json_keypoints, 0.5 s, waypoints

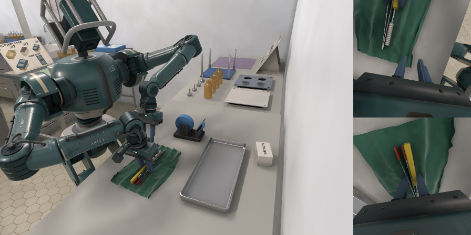R 427 -78 897, -4 19 -98, -98 -22 0, 23. L 323 34 917, 6 -24 -97, -96 -27 0, 28. Base. Camera 933 -485 1440, -57 67 -48, 77 63 -5
{"right": {"points": [431.7, -101.4, 1014.5, 448.0, -73.5, 896.9, 405.6, -82.8, 896.9]}, "left": {"points": [315.1, 62.2, 1033.5, 299.5, 27.1, 917.2, 346.2, 40.0, 917.1]}, "base": [0.0, 0.0, 0.000]}

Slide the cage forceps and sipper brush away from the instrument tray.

{"right": {"points": [432.2, -101.5, 1015.1, 455.9, -72.0, 897.6, 398.8, -84.6, 897.5]}, "left": {"points": [315.6, 62.2, 1033.7, 299.8, 27.1, 917.5, 346.5, 40.0, 917.4]}}
